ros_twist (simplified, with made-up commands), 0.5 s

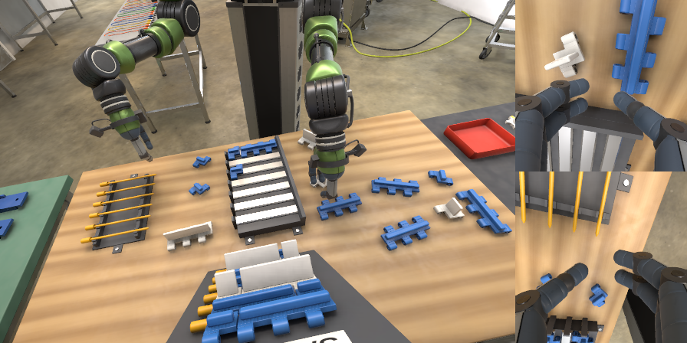R 457 -182 122, -6 -7 -100, -68 -73 9, 27, tips 0 -22 145, 12 21 146, -12 21 146. L 401 310 71, -7 -6 -100, 84 53 -10, 26, tips 0 22 146, 12 -21 146, -12 -21 147. Base. Camera 778 328 576, -57 -29 -77, -35 93 -10

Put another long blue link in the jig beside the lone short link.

right_twist: {linear: {x: 0.000, y: 0.001, z: 0.000}, angular: {x: 0.00, y: 0.00, z: 0.00}}
right_gripper: {position: 0.026}
right_thumb: {thumb_x: 0.000, thumb_y: 0.000, thumb_z: 0.000}
right_index: {index_x: 0.000, index_y: 0.000, index_z: 0.000}
right_middle: {middle_x: 0.000, middle_y: 0.000, middle_z: 0.000}
left_twist: {linear: {x: 0.003, y: 0.076, z: -0.041}, angular: {x: 0.00, y: -0.01, z: 0.01}}
left_gripper: {position: 0.026}
left_thumb: {thumb_x: 0.000, thumb_y: 0.000, thumb_z: 0.000}
left_index: {index_x: 0.000, index_y: 0.000, index_z: 0.000}
left_middle: {middle_x: 0.000, middle_y: 0.000, middle_z: 0.000}
cmd_vel: {linear: {x: 0.000, y: 0.000}, angular: {z: 0.000}}
